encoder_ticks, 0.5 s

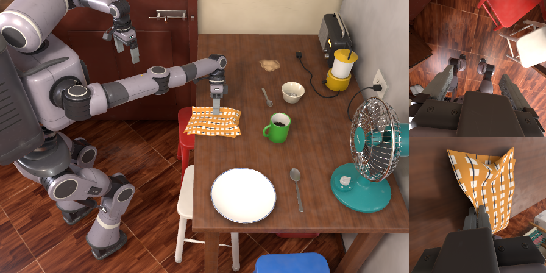R joints 79 11 -92 10 -107 98 -136, 555 -380 27, -33 -32 -89, -63 -63 46, 7. L joints 100 7 -85 88 100 -96 82, 403 -12 205, 0 0 -100, 0 -100 0, 94. Torso joints 303. Camera -295 -1172 1166, 47 47 -75, 71 -70 0
2950,2171,997,2159,833,3167,504,7,3190,2130,1078,3048,3187,952,2978,94,303

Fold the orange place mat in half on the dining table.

2958,2203,987,2217,865,3158,531,7,3192,2130,1080,3046,3190,949,2977,94,300
